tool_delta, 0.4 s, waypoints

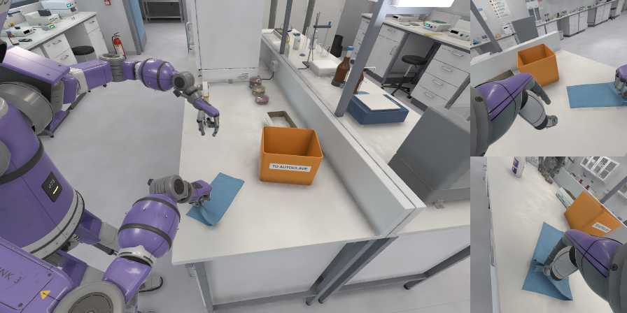R -116 637 446, 1 100 1, 61 -1 79, 0, tips 15 39 123, 17 52 124, 6 45 63, -10 43 56. L -99 521 710, -4 94 -34, -99 0 13, 16, tips 15 -25 124, 15 -69 125, 6 -43 75, -10 -40 67. Camera 673, 1 68 74, 100 -2 0

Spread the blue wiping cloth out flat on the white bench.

R499499496t501508498i501493497m500500500r500500500 L500501500500500500501t499500500i500500500m500499501r500500500
